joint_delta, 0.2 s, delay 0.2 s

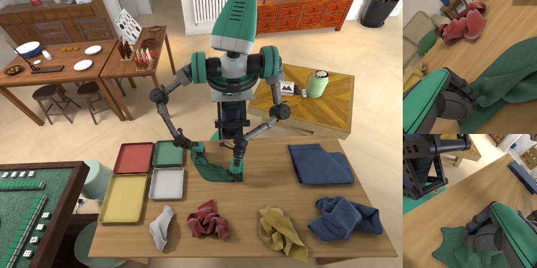R joints 35 63 -51 99 101 -71 -85, 376 -242 20, 0 -2 -100, -25 97 -2, 0, tips 15 39 126, 21 53 126, 3 52 127, -12 47 122, -28 49 110. L joints 48 14 -62 82 19 -66 44, 542 -33 21, -1 0 -100, -97 26 1, 0, tips 15 -40 125, 21 -55 126, 4 -49 125, -12 -51 122, -28 -51 110. Torso joints 282. Base. Camera 1068 -118 1108, -61 -8 -79, -1 100 -9

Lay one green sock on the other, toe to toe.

R500506503509502499505500t502528490i499485494m501489495r500500500l500500500 L501503502509503493499500t500493499i500507499m500503501r500503500l500502500 B500500500
